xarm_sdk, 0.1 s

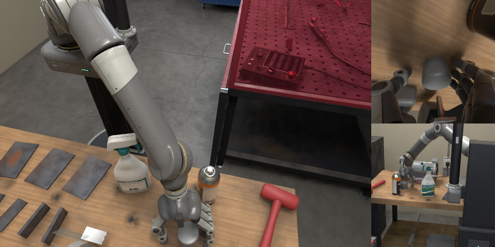R 562 566 29, 27 20 -94, -34 93 10, 96, tips 0 -64 176, 30 55 178, 0 55 178, -30 55 178. Camera 763 616 744, -64 -16 -75, -24 97 0
arm.set_servo_cartesian([562.1, 565.7, 29.3, 173.9, 18.9, -161.7])
arm.set_gripper_position(536)
arm.move_thumb(0.0, -64.4, 175.5)
arm.move_index(30.3, 54.7, 177.8)
arm.move_middle(0.0, 55.0, 178.2)
arm.move_ring(-30.3, 54.5, 178.4)

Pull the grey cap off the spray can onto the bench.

arm.set_servo_cartesian([561.9, 566.6, 28.0, 173.4, 18.8, -161.8])
arm.set_gripper_position(440)
arm.move_thumb(0.0, -57.3, 176.1)
arm.move_index(30.3, 54.3, 177.8)
arm.move_ring(-30.3, 55.7, 178.0)
